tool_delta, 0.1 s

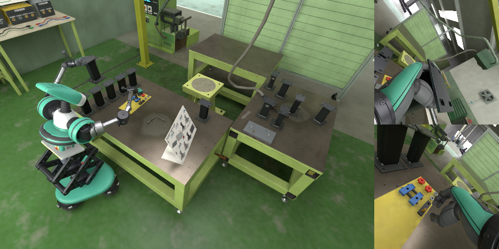R -428 1287 1600, 2 99 12, 25 -12 96, 21, tips 15 29 124, 24 65 125, 6 65 125, -10 41 66, -21 39 59. L -782 886 1557, 86 -17 -48, -49 -1 -87, 69, tips 6 -4 124, 18 -87 125, 3 -88 126, -13 -90 122, -28 -105 102. Base. Camera 1414, 4 72 69, 100 -6 0

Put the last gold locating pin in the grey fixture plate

R502516537497499500501t500499500i500501500m500500500r500500500l500500500 L505503502500500501485t511459494i503523498m501511499r500506500l500502502 B500500500
